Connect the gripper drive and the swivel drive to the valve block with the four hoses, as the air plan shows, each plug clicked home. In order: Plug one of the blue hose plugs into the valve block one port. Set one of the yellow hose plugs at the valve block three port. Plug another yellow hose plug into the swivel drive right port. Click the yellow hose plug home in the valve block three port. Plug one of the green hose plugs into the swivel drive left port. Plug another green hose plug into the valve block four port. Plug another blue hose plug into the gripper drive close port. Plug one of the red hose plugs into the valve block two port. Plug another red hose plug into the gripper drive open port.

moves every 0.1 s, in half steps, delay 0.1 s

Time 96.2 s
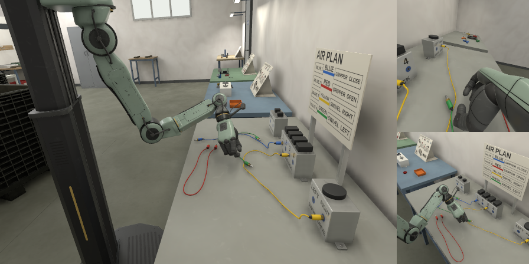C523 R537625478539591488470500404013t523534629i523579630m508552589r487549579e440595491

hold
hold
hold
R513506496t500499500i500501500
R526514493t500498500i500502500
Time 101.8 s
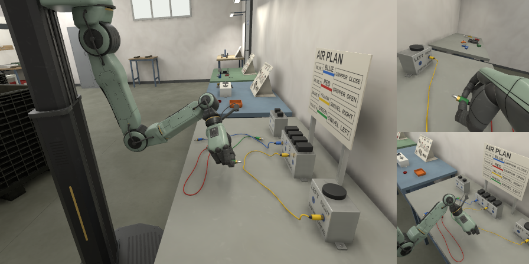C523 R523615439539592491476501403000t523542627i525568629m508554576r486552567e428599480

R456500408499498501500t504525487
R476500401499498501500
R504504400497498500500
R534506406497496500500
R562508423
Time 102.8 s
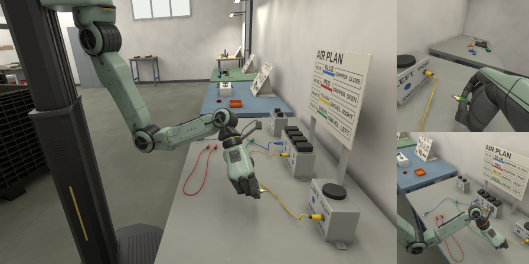C523 R541619400538592493482500402000t523542628i525568631m508554576r486552567e443594467

R591518488499498499500
R578522492
R563522495
R550518499
R528510502i505475482
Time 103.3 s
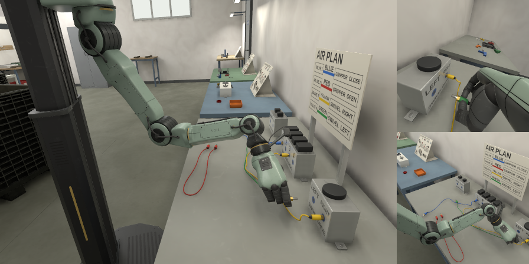C523 R562625397538592493483500401000t523542628i525568631m508554576r486552567e460585462

hold
Rt504523487i505477483
Rt504519490i504480486m500500499r500500499
Rt503515493i503483490m500501497r500501498
Rt503511495i503487492m500501498
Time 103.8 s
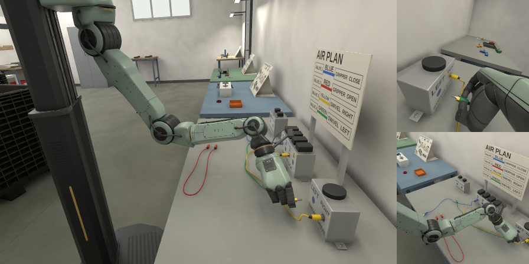C523 R564626397538592493483500401000t523542628i525568631m508554575r486553566e463583461

Rt503510495r499500500
R500500500m500499501r500499501
hold
hold
hold
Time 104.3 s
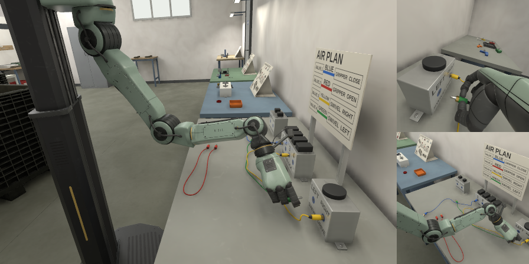C523 R564626397538592493483500401001t523541628i530567631m508554574r486552566e463583461

hold
hold
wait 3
R508500500502506509500t504512495i498487491m500500501r500500501
R518498500505512517500
R523496498505516520500t504513494i497486490m500500501
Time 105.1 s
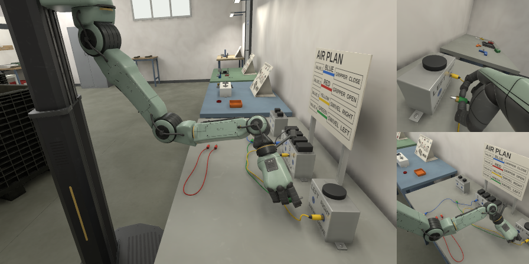C523 R565626397534594493480500402001t523541629i532567630m508554575r486552567e465582461

R518498500505516520500t505517491i496484488
R514496501504510513500t505514493i497486490
R511496501t504516492i501485490
Rt503515493i503486491
Rt502512496i502489494r500500499
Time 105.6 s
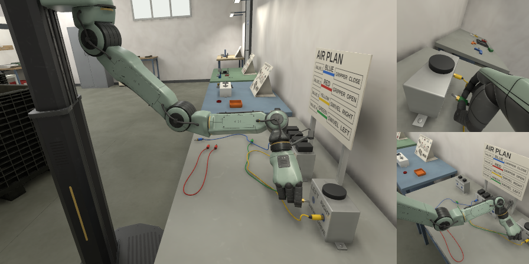C523 R569626397523597493471500404001t525541628i525567630m508554575r486552567e479570458

hold
Rt502512495
Rr500500501
R500498500
hold
hold
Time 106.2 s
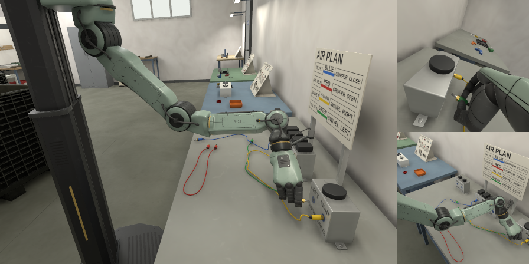C523 R569625397523597493471500404001t525541629i525568631m508554575r486552567e479570458

R500500500499488499500
R500498500499478499500
R500498500500476497500t502513494i503487492
R501498501500478497500t501511495i502488493
R500502503500486500500
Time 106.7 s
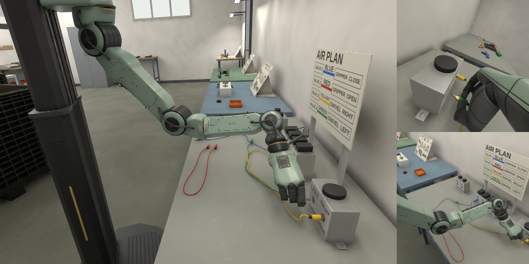C523 R570625397525597497486500401001t525541628i526568631m508554575r486552568e475573458

R501500501i502488492
hold
hold
hold
hold
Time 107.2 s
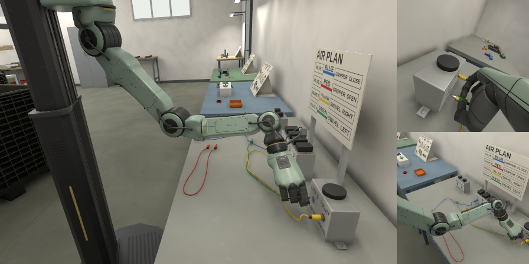C523 R570625397525597498490500400001t525541629i528567631m508554575r486552568e473575458

R500502494
R502504490
R505504493
R506500497
R507498499
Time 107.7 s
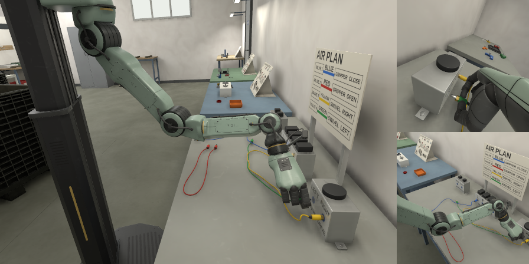C523 R570626396525597498490500401001t525541629i528567631m508554575r486552568e474574458

R507498499
R507500499
R507500499
R507498502501502501500
R508498503500504503500
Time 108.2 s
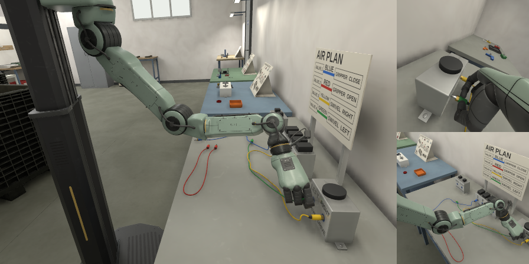C523 R572626396524597498490500401001t524541629i528567631m508554575r486552568e476572457

R510496502500506506500t503513494i500486490
R511496503501508507500t503515493i500483489
R511496503501506504500t504518491i502482488
R510498502500504503500t505521489i505481487
R508498500500502503500t505523488i505478485
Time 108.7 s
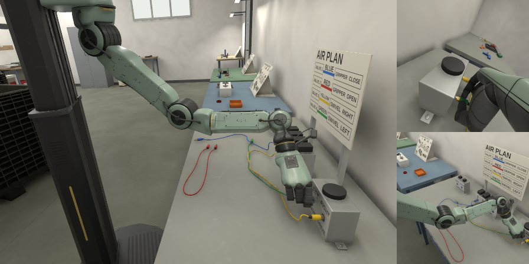C523 R574625396520598497484500401000t524541628i525567630m508554575r486552568e481567456

R507500499t505525486i505477483
R504500499
hold
hold
R506500497500504500500
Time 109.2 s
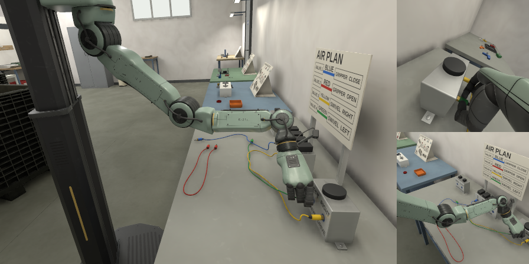C523 R574625397519598497484500401000t524541628i525567630m508554575r486552568e483565456

R509500498500508500500
R511500498500508500500
R514500498500508500500
R516500497500508500500
R519500497500508500500
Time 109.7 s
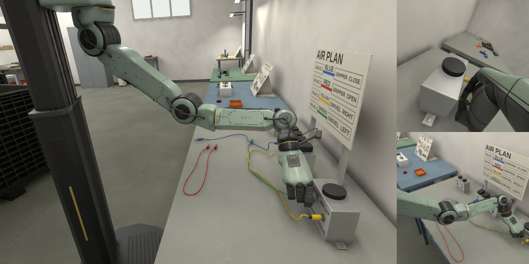C523 R575625397519598495477500403000t522541628i525567631m508554575r486552568e486562456

R519500497500508500500t504525485
R519498497
R519498497
R519498497
hold
